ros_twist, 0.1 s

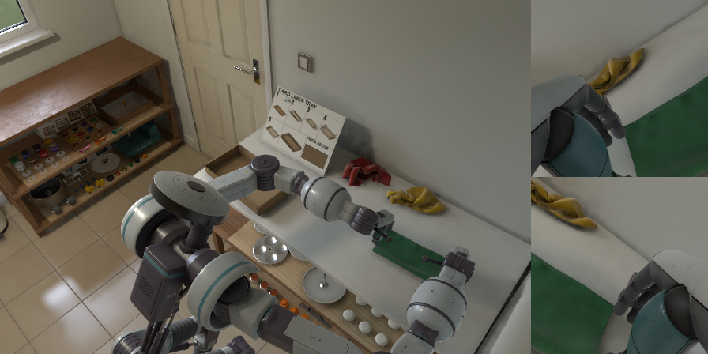R 781 -610 892, 10 1 -100, 99 14 10, 50, tips 21 23 153, 30 93 155, 5 93 155. L 750 -333 889, 9 1 -100, -99 -11 -9, 50, tips 22 -22 154, 30 -93 155, 6 -93 154. Base. Camera -259 -816 2293, 47 53 -71, 71 -70 -6

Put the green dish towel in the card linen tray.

right_twist: {linear: {x: -0.038, y: 0.048, z: -0.073}, angular: {x: -0.01, y: 0.13, z: -0.06}}
right_gripper: {position: 0.050}
right_thumb: {thumb_x: 0.000, thumb_y: 0.000, thumb_z: 0.000}
right_index: {index_x: 0.000, index_y: 0.000, index_z: 0.000}
right_middle: {middle_x: 0.000, middle_y: 0.000, middle_z: 0.000}
left_twist: {linear: {x: -0.025, y: -0.052, z: -0.079}, angular: {x: -0.02, y: 0.14, z: 0.00}}
left_gripper: {position: 0.050}
left_thumb: {thumb_x: 0.000, thumb_y: 0.000, thumb_z: 0.000}
left_index: {index_x: 0.000, index_y: 0.000, index_z: 0.000}
left_middle: {middle_x: 0.000, middle_y: 0.000, middle_z: 0.000}
cmd_vel: {linear: {x: 0.000, y: 0.000}, angular: {z: 0.00}}
